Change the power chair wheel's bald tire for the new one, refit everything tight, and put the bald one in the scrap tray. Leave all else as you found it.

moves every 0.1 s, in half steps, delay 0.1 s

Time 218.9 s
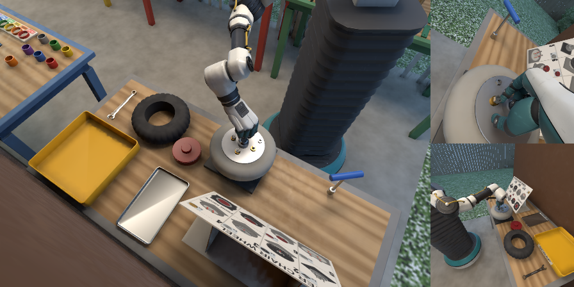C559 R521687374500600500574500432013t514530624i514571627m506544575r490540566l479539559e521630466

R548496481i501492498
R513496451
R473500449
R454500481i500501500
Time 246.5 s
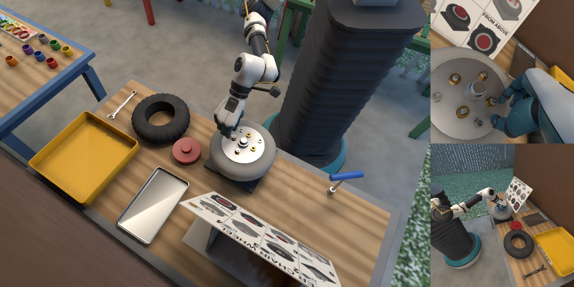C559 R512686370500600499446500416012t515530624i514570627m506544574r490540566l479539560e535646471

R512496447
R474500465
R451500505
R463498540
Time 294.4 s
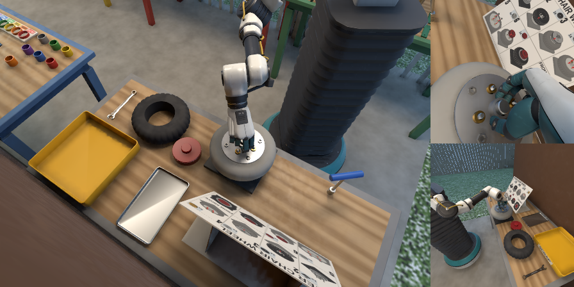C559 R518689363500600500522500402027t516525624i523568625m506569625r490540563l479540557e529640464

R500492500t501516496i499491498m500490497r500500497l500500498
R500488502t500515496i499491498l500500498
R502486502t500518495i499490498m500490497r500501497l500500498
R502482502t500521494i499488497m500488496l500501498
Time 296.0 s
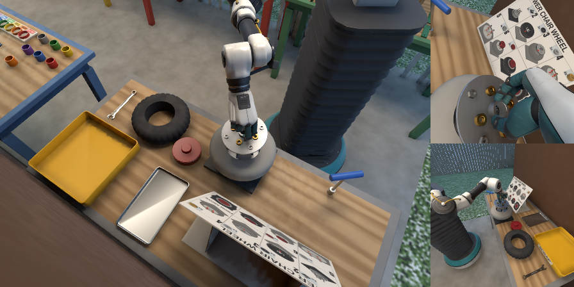C559 R518671363500600500522500402023t514527624i525563625m506568626r490543555l479542551e520629466

hold
R523492474t503525491
R544490449
R555492436
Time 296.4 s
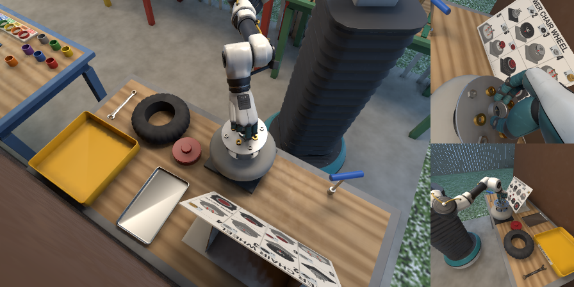C559 R521671360500600500522500402025t515526625i525564625m506569626r490543555l479542551e527636459

R555496438
R553496441
R548494445
R550490447
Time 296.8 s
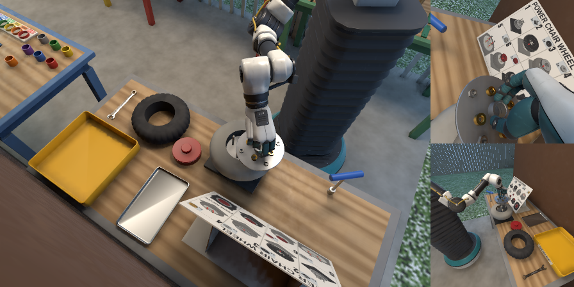C559 R532671346500600500522500402025t515526624i525564625m506569626r490543555l479542551e543645442

R556490448
R558490448
R554492448
R552498447
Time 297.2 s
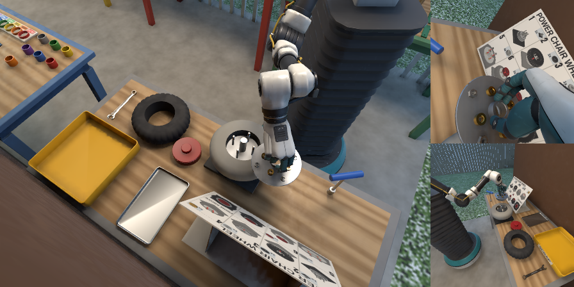C559 R543670335500600500522500402025t515526624i525564625m506569626r490543555l479542551e558645429

R550506449
R543526456
R532546467
R516564486
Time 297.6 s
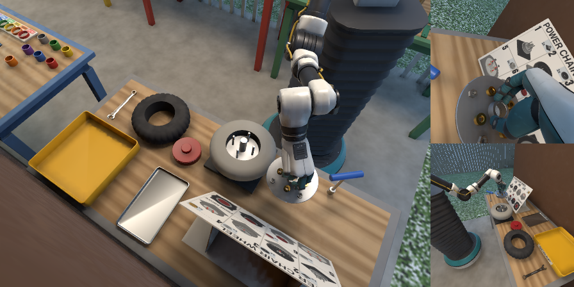C559 R553675324500600501522500402025t515526624i525564625m506569626r490543555l479542551e568643421

R504572498
R502574504
R502570504
R502564502
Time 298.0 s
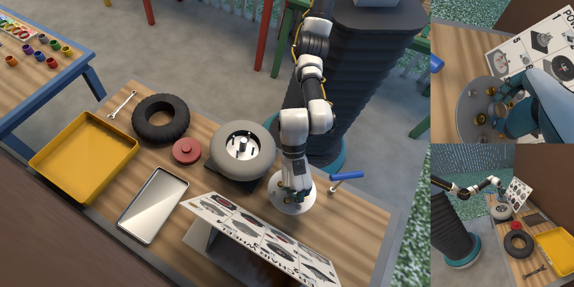C559 R554694322500600500522500402025t515526624i525564625m506569626r490543555l479542551e570644421

R504560502
R504544500
R504532502
R502520502
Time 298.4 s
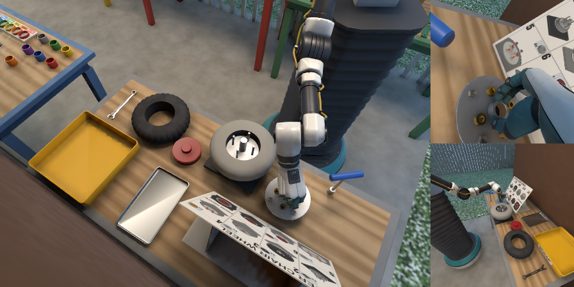C559 R554705322500600500522500402025t516526624i525564625m506569626r490543555l479542551e572643420

R502512504
R502504504
hold
hold
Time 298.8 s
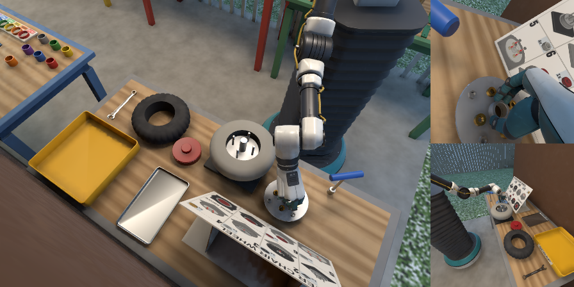C559 R554707322500600499522499402025t516526624i525563625m506568626r490543555l479542551e572643419

R502498504
R504492504
R502492504
hold
hold
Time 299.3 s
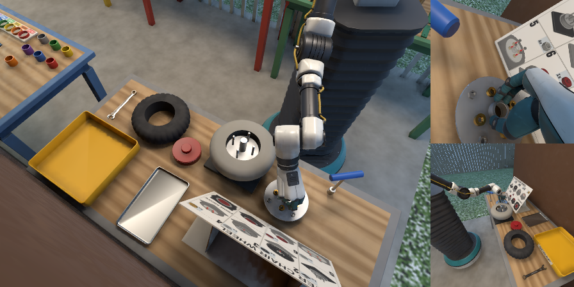C559 R554707322500600500522500402025t516526624i525563625m506568626r490543555l479542551e572643420

Rt501513497i498495499m500491497
R504494502t501500500i500499500m500499500
Rt500498500i500502500m500502500
Rt500496500i500504500m500504500
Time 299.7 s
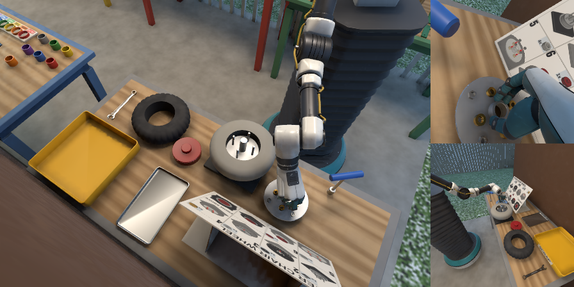C559 R554707322500600500522500402028t517523625i525564626m506569626r490543555l479542551e572643420

Rt499494499i500511499m500507499r500499502l500499501
Rr500498506l501497503
R502498502t499498500i499506500m500502500r500499505l500498505
Rr500497505
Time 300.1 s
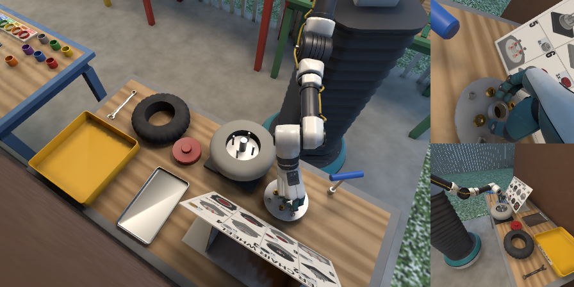C559 R554706322500600500522500402042t516518624i524574625m506576625r490541560l479539554e572643420

Rt499502501r500499505l500500502
R502494500r500499505l500500502
Rt500501500
Rl500500502
